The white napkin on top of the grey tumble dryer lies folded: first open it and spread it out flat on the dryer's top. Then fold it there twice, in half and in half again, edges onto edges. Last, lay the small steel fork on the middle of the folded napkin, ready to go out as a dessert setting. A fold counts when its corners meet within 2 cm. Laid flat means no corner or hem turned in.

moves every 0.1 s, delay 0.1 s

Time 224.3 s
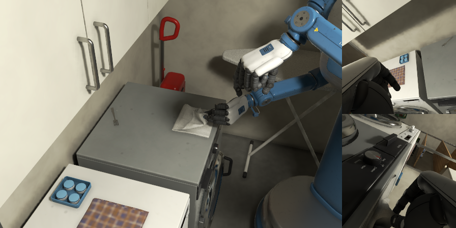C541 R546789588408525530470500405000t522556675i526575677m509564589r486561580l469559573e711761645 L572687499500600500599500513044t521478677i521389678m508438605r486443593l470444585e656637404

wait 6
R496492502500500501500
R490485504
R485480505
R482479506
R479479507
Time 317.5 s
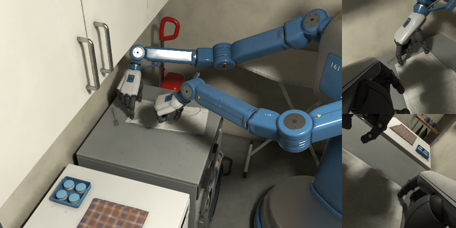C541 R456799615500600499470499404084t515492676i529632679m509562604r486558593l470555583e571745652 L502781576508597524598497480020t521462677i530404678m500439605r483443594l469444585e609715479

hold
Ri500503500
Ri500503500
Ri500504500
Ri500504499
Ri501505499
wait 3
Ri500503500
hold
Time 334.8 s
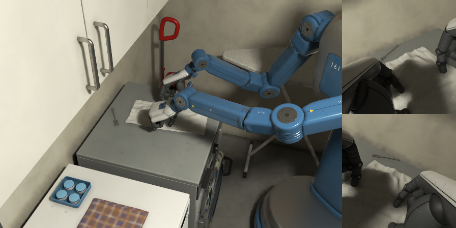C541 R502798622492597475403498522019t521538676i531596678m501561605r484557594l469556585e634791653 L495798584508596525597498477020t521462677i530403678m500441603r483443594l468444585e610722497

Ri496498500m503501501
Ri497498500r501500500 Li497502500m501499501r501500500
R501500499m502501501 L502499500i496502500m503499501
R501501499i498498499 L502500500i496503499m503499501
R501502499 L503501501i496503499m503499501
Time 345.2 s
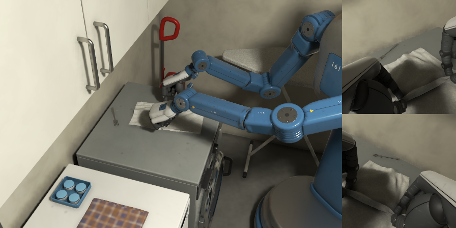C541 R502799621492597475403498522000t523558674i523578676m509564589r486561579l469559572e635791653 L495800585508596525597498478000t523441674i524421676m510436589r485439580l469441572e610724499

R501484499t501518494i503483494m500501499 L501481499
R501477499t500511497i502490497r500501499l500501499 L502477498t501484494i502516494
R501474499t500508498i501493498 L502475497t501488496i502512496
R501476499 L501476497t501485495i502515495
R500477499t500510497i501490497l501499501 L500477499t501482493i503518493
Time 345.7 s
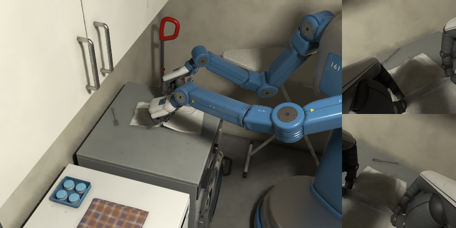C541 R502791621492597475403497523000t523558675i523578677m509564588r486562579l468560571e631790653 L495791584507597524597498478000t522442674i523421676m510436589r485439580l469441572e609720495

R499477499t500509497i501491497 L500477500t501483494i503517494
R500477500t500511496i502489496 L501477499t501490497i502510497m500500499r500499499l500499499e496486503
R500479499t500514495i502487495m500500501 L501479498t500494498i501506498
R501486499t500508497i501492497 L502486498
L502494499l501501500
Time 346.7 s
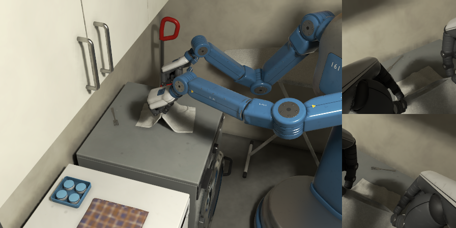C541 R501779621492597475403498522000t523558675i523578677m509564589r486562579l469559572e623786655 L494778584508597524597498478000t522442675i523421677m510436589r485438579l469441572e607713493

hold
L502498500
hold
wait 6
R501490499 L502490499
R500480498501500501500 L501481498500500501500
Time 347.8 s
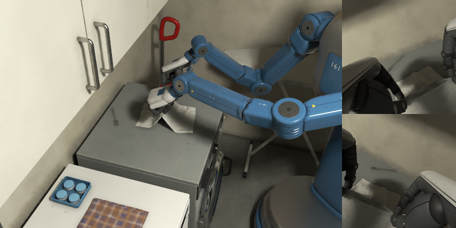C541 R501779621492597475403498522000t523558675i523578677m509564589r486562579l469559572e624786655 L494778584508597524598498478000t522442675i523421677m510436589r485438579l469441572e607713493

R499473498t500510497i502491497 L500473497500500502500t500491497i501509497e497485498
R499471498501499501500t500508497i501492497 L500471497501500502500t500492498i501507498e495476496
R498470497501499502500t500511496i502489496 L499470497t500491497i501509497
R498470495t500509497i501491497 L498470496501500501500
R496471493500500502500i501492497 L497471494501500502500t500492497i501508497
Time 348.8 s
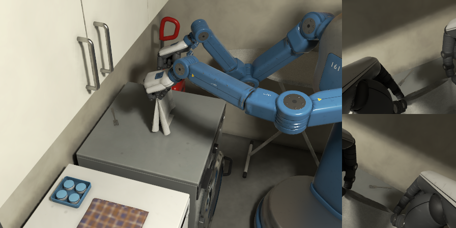C541 R496752615485596478403490523000t523558675i524578677m509564589r486562579l469559572e605778654 L489752578500596526598506480000t522442675i523421677m510436589r485438579l469441572e605698484

R497489494t500508497i501491497m500500499 L498489493501500501500e499491502
L500494498e499499506
R502499500500500500500 Lt501491497i502510497e500501506
Rm500500501 Lt500492498i501508498
hold
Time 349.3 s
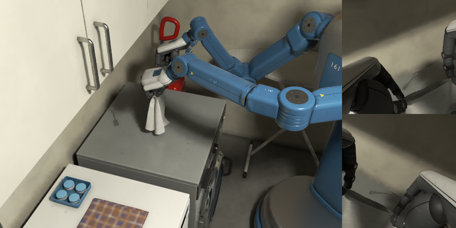C541 R494747612483596479403488523000t523558675i523578677m509564588r486562579l469559572e601776653 L487747575498596528598508480000t522442675i523421677m510436589r485438579l469441572e605692482

hold
R502498499 Lt500491497i501509497
R502498499
R502498499
hold
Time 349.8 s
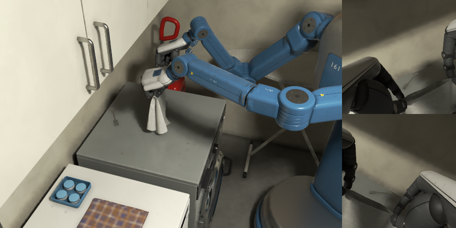C541 R494747612483596479403488523000t523558675i523578677m509564589r486562579l469559572e601776653 L487747575498596528598508480000t522441676i523421677m510436589r485438579l469441572e605692481

hold
hold
hold
hold
hold
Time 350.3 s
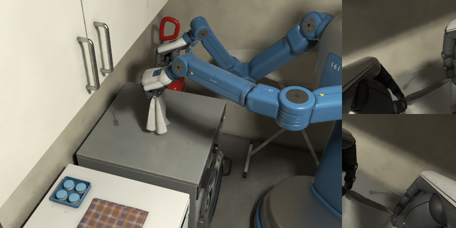C541 R494747612483596479403488523000t523558675i523578677m509564589r486562579l469559572e601776652 L487747575498596528598508480000t522441676i523421677m510436589r485438579l469441572e605692481

hold
hold
hold
hold
hold
hold
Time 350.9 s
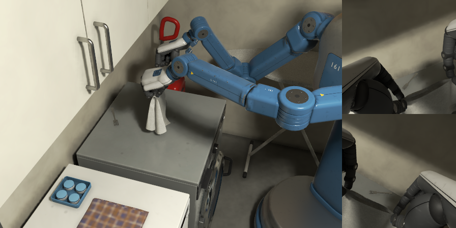C541 R494747612483596479403488523000t523558675i523578677m509564589r486562579l469559572e601776652 L487747575498596528598508480000t522441676i523421677m510436589r485438579l469441572e605692481

hold
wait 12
R501502492500500501500 L502501492500500501500
R500505485500500502500 L501505485501500502500
R500507481501501503500t500510497i501490497 L500507480501500502500t501489496i502511496
R501507481501501503500t500509497i501492497 L501507480501500502500t501491497i502509497
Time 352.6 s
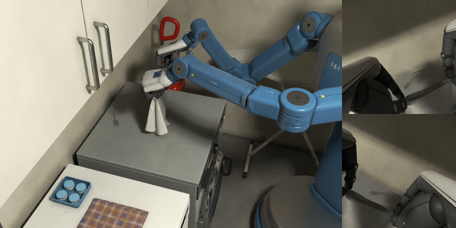C541 R494748609482596479404487523000t523558675i523578677m509564589r486562579l469559572e602777651 L486748573497596528597509480000t522441676i523421677m510436589r485438579l469441572e606693479

R504508482501500503500 L505507482501500503500
R508508483501500504500 L509508482501499504500t500491497
R512507484501501504500 L513507484502499504500
R515507485501501504500 L515507485502500503500
R517508487501500504500t500510497i502490497 L517509488502500503500t500488496i501512496e508508479
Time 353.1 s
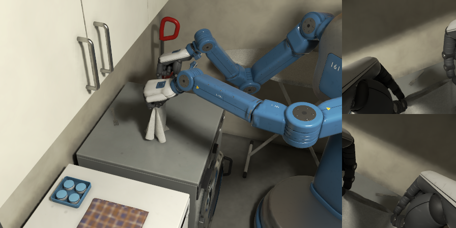C541 R496753600476595481405481524000t523558675i523578677m509564589r486562579l469559572e606781647 L488753563491595530597516481000t522441676i524421677m510436589r485438579l469441572e609698466

R517509490501500504500t500509497i502491497 L518510491501500503500t501485495i502515495e509508480
R518510493501500504500i501491497 L519510493501500504500t500491497i501509497
R518511494501501504500 L519511494501500503500t501488496i502512496
R519511495501501504500 L519512495502500503500t501485494i503515494
R519511495501500504500t500510497i502490497 L519511496502500503500t501482493i503518493
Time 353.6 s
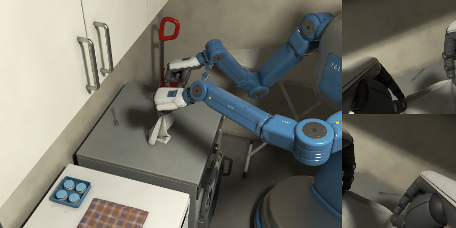C541 R503758595469593483407473524000t523558676i523578677m509564589r486562579l469559572e618787647 L496758558484594531596523482000t522441676i523421677m510436589r485438579l469441572e615704453

R517510496501500503500 L518511496501500503500t501485495i502515495
R514508497501500503500t500509497i502491497 L515509498501500502500t501482493i503518493
R509504499t500510497 L509505499501500501500t502480492i504520492
R504501499i501490497 Lt501481493i503519493
Lt500488496i501512496m499500499
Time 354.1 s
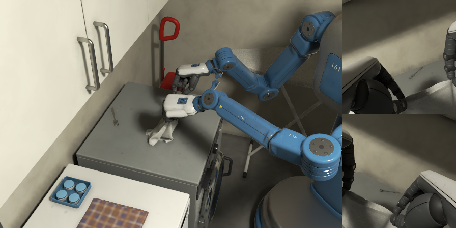C541 R511764593462591485409467524000t523558676i524578677m509564589r486562579l469559572e630791649 L504764556478592534594529484000t523441676i524421678m510436589r485438579l469441572e620712446

L502499499t500490497i501510497
hold
R502498500t500511496i502490496
Lm500500501
R501499501 Li501511496
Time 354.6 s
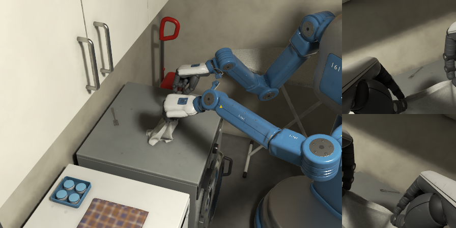C541 R511764593463592485409467524000t523558676i523577678m509564589r486562579l469559572e630791649 L504764556478592534594528483000t522442676i523421678m509436588r485438579l469441572e620712446

hold
Li502511496
hold
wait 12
R502499500e499497501 L502499499
Re502494502 Le499496503
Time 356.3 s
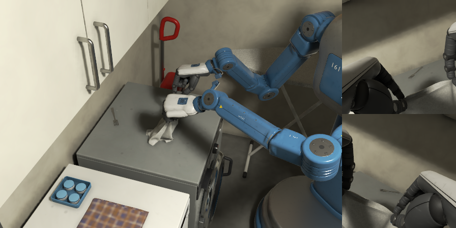C541 R511764594463592485409467524000t523558676i524578677m509565589r486562579l469559572e630791649 L504764556478592534594528483000t522442676i523421678m509436589r485438579l469441572e620712446

Re505492501 Le499494504
Re507490499 L502499500e499494505
Re509488500 Le500495505
Re511486500 Le501495505
Re512484500 Le501493506
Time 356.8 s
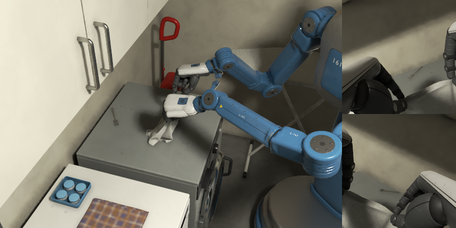C541 R511764594463592485409467524000t523558676i524578677m509565589r486562579l469559572e634787650 L504764556479592534594528483000t522442676i523421678m509436589r485438579l469441572e620709447

Re512483500 Le501492506
Re512483500 Le501493506
Re511483500 Le501493507
Re511482499 Le501492507
Re511482499 Le501492507
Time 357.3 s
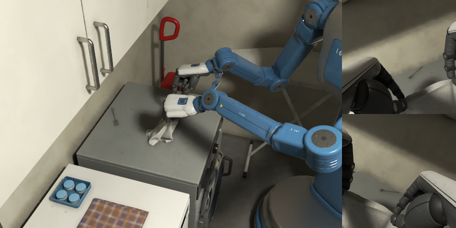C541 R511764594463592485409467524000t523558676i524578677m509565589r486562579l469559572e641778650 L504764556479592534594528483000t522442676i523421678m509436589r485438579l469441572e621705448

Re509484499 Le501493506
Re506487499 Le501495506
R502498500e504490499 Le500496505
Re501493498
hold
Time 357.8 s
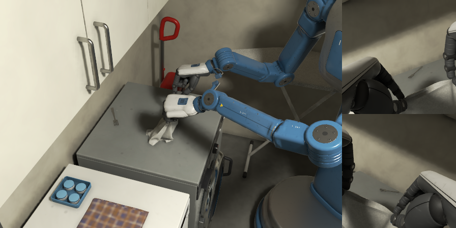C541 R511764594463592485409467524000t523558676i524578677m509565589r486562579l469559572e647770651 L504764556479592534594528483000t522442676i523421678m509436589r485438579l469441572e623702450

hold
hold
hold
R507503499501501501500 L508503498500500502500
R513510497501501503500 L513509497500500503500
R517513496501501504500t500512496i502488496 L517514496501500503500t501488496i502512496
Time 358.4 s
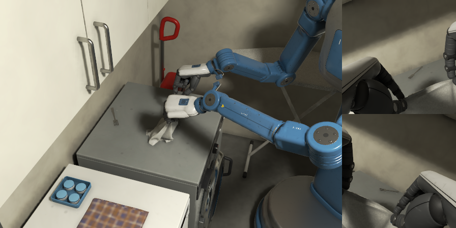C541 R513765593462591486409466524000t523558676i524578677m509565589r486562579l469559572e648770650 L505765556477591534594530483000t522442676i523421678m509436589r485438579l469441572e624703450

R518513496501501504500 L518513496502500503500t500489496i501511496
R518515496501501503500t500511497i501489497 L518515496501499504500t501488496i502512496
R517516496501500503500t500513495i502487495 L517516497501499504500t501489496i502511496
R516515496501500504500t500512496i502488496m500500499e525500497 L517516497501500503500t501487495i502514495
R516515496501501504500t500513496e525499496 L517515497501500503500t500488496i501512496
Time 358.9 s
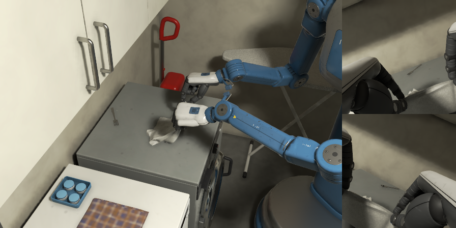C541 R520773591457589487411461525000t523558676i523577678m509564589r486562579l469559572e664771648 L513772554471589535592536485000t522441676i523421678m509436589r485438579l469441572e633716446

R517515496501501504500e524499495 L517515497501500503500t500489496i501511496
R518515496501501503500t500511496i501489496e519497503 L518516496502500503500t501488496i502512496
R517514496501500503500t500511496e514495511 L517515496502499503500t501489496i502511496
R517514496501500503500t500513495i502487495e516496507 L517516497501499503500t501488496i502512496
R517515497501501503500t500512496i502489496e519498499 L517515498501500503500t501485495i503515495
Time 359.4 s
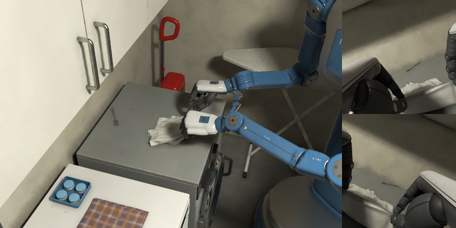C541 R529781589451587490414455525000t522558676i523577678m509565588r486562579l469559572e677770650 L521781552466587537590541486000t522442676i523421678m509436589r485438579l469441572e644729444

R517515496501500503500e516496503 L518515497501500504500t501487495i502513495
R517514496501500503500e511494510 L518515496501500503500t500489496i501511496
R517514496501500503500e511495507 L518515497501500503500t501487495i502514495
R517514497e510495507 L517514497t501484494i503516494
R517513497500500501500e506495511 L518514496501499501500t501481493i503519493
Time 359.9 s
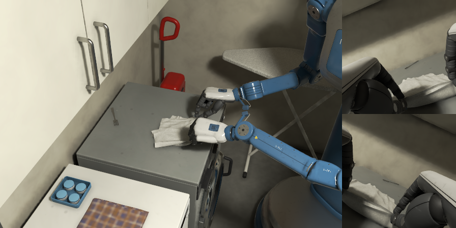C541 R537790588446584492417449525000t523558676i523578678m509565588r486562579l469559572e686767652 L529789551461584538588546487000t522442676i523421678m509436589r485438579l469441572e656740443

R516510498t500513496i502487496m500500501e505495508 L516510497t501483494i503517494
R513508497t500512496i502489496e507498502 L514509498t501487495i502513495m500500499
R508504498500500500500e504499499 L508504499t501488496i502512496
Ri502488496e499501499 Lt500489496i501511496
hold
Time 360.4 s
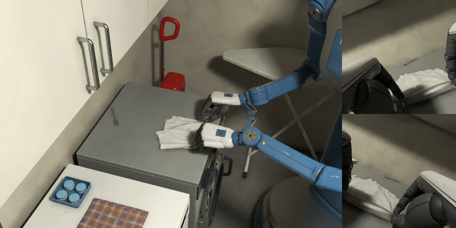C541 R544795586445583492418448525000t523558676i523578678m509565589r486562579l469559572e691765655 L536795549460583538587547488000t522442676i523421678m509436588r485438579l469441572e664746443

hold
Lm500500501
hold
hold
hold
hold
hold
hold
hold
hold
hold
hold
L501499500
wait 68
R502497500t500511496i502489496 L502497499t501490497i502510497
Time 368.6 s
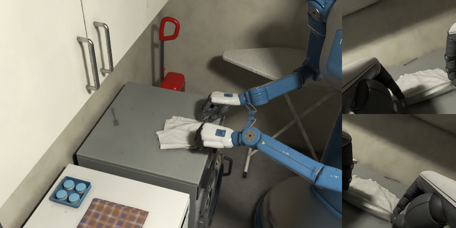C541 R544795586445583492418449525000t523558676i523577678m509565589r486562579l469559572e691765655 L536795550460584538587547488000t522442676i523421678m509436589r485438579l469441572e664746443

R503496500t499501499i500499499m500499502r500499502l501499502 L502496499t500500499i501501499m500500503r500501502l501501502
Rt499481501i499517501m500496507r500497508l501497508 Lt499520501i499483501m500501506r500503508l501502507
Rt499470501i498524501m500499510r500495510l500499508 Lt500526501i498474501m500504511r501505510l502504509
Rt499471501i498528500m500499507r500497510l501498509 Lt499530501i498479500m500502511r500503510l501502509
Rt500482499i499517499r500499507 Li499485500r500501507
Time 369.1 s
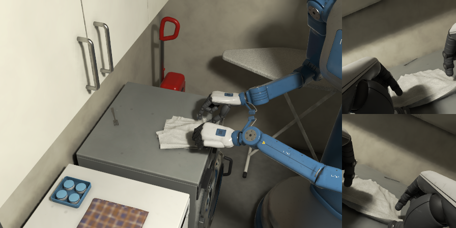C541 R544795587445583492418449525023t522535677i522597679m509562598r486557588l469557580e691765655 L536794549460584538587547488022t522463677i522400679m509439599r486443589l470444580e664745443

Rt500488500m500500503r500500503 Li500493500m500500503r500500503l500500503
Rt500490500m499500506r500500502 Lt500506500m500500503r500500502
Rt499490500 Lt500506500
Rt499490500m500500503 Lt500506500
Rt499490500 Lt500507500
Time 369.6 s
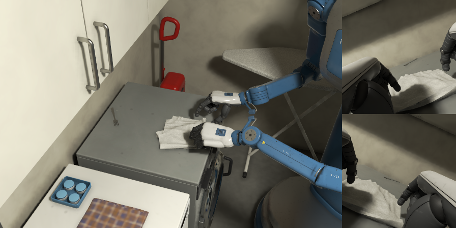C541 R544794587445583492418449525037t522527676i521609678m508562605r486557594l470555584e691765655 L536794549460584538587547488037t522473676i522391678m509439605r486443594l470445585e664745443

Rt499490501
R503500499t499490501 L503498499t499507501
R509493497500500499500t499490501 L509491497500501499500e498491489
R515484494500500497500t499490501 L515483495499501498500e495483481
R513476490501500492500t500496500 L513475493495500495500t499500500e483471478
R508472487503500488500t501505500 L509472492491500491500t500497500e470459480
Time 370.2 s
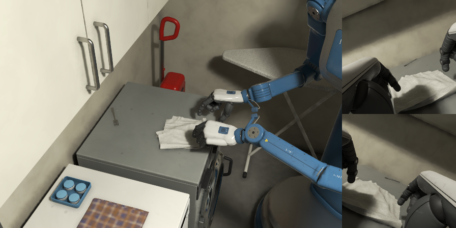C541 R548790585448585492416452525048t521516677i521609678m509562605r486557594l470555584e692764656 L540790548462585537588545487045t521481677i522391678m509439606r486443594l470445585e664742438

R502475487504500486500t501507500 L503473493489500490500t501496500e463455485
R499481489504500486500 L500479495489501491500t501497500
R500488493503500490500 L500488498492501494500
L501494499
hold
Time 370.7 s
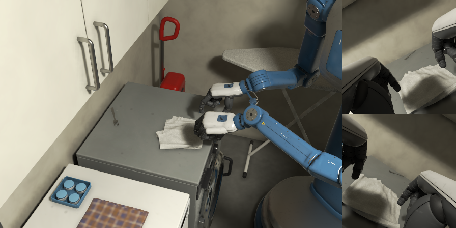C541 R549781580466594496408468523042t522523677i521609678m509562605r486557594l470555584e678770650 L542781545474594523593530481041t522477677i522391678m509439606r486443594l470445585e650725432

hold
R489496497500500496500 L502495493499500499500
R474494495500500492500e453508485 L503492485498499498500
R463491493500500488500 L503490478497499497500
R459490493500500486500 L504490476496500496500
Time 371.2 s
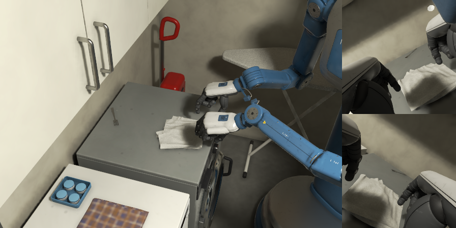C541 R545780579471596496406473523042t522523677i521609678m509562606r486557594l470555584e668771647 L543779541475595521594529481041t522477677i522391678m509439606r486443594l470445585e650722430

R457489492499499485500 L505488474496500496500
R456490491499499485500 L506486473496500496500e500476482
R455495489499500486500 L506485472496500496500e500474482
R454503487500500487500 L506486471496500496500e500473483
R455511485499500488500 L506487470495500496500e501474484
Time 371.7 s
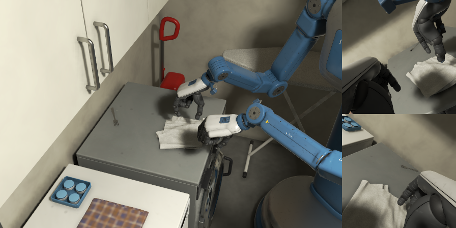C541 R519777574502600494402503522042t522523677i521609678m509562606r486557594l470555584e632771630 L545772526482597514596521480041t522477677i522391678m509439606r486443594l470445585e650711421

R456515484499500489500 L505486470495500496500e501474485
R460516485499500491500 L504487472496500495500
R466516487499500493500 L503488475496500495500
R477518492499500496500 L503490479496500496500
R487521495 L502491483497500497500
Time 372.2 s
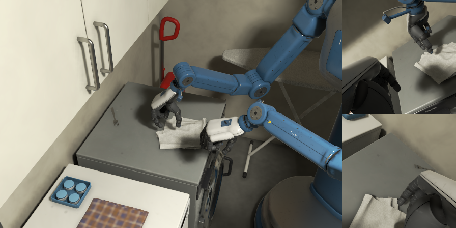C541 R499785567522597493405523521042t522523677i521609678m509562606r486557594l470555584e607762616 L547767512488599507597513479041t522477677i522391678m509439606r486443594l470445585e652699413

R496520498500501502500 L502493487497500498500
R501515499 L502495490
R502509500 L502497494499500499500
hold
R502500500500500501500
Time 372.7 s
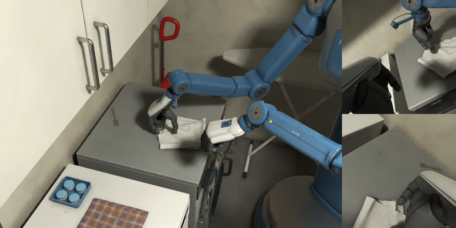C541 R496794566524597493405525521042t522523677i521609678m509562606r486557594l470555584e606762614 L548764505492600503597509478041t522477677i522391678m509439606r486443594l470445585e653694410

hold
hold
L502499500
hold
L502500500
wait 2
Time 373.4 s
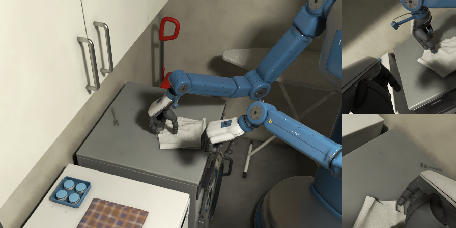C541 R496794566523597493405524521042t522523677i521609678m509562606r486557594l470555584e606762614 L548765505492600502597508478041t522477677i522391678m509439606r486443594l470445585e653694410

hold
R497498499
R493498499
R491498499
R492500499
